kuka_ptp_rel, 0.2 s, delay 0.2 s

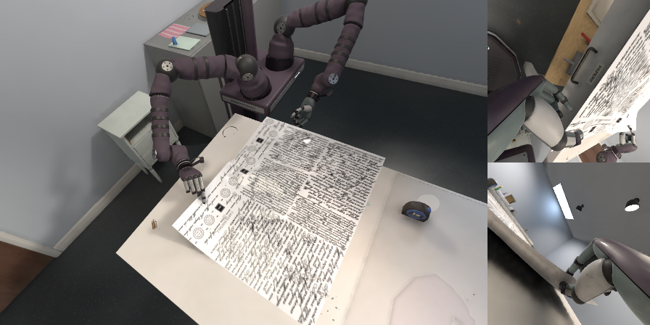R joints -37 -57 -108 90 67 47 -162, 219 -798 944, 66 -54 -52, 62 -1 79, 0, tips 15 35 139, 15 44 142, 7 37 66, -9 36 57, -23 35 52. L joints 5 61 38 118 48 11 34, 328 -236 905, -35 -93 10, -17 17 97, 24, tips 15 -14 140, 15 -71 141, 6 -35 80, -9 -32 70, -22 -32 63. Torso joints 529. Camera 664 -994 1754, -40 42 -81, 83 54 -13

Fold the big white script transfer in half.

R: PTP_REL {A1 -0.05, A2 -0.09, A3 -0.05, A4 -0.03, A5 -0.03, A6 0.01, A7 -0.06}
L: PTP_REL {A1 -1.58, A2 -1.09, A3 -0.51, A4 0.39, A5 -7.48, A6 3.10, A7 8.79}
L: GRIP(24.5)
SET_torso({t1 0.8})
